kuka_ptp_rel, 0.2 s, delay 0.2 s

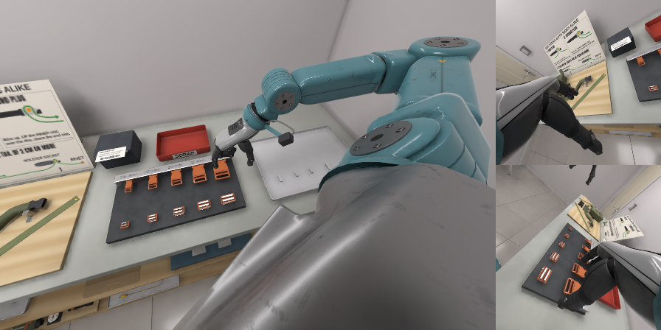R joints 41 91 -44 140 82 -45 3, 344 -261 149, 1 1 -100, 67 74 1, 53, tips 16 1 125, 15 94 126, 7 44 74. L joints 52 36 -24 129 41 -115 44, 462 226 227, 0 0 -100, -100 0 0, 96, tips 15 12 123, 21 -106 124, 4 -106 125. Torso joints 328. Base. Head -49 52. Camera 111 -57 527, 41 -47 -78, -75 -66 0

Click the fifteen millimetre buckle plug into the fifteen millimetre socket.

R: PTP_REL {A1 1.56, A2 6.68, A3 -3.08, A4 0.82, A5 6.32, A6 4.17, A7 -5.57}
R: GRIP(54.0)
L: PTP_REL {A1 0.04, A2 -0.04, A3 -0.06, A4 -0.05, A5 -0.03, A6 -0.01, A7 0.00}
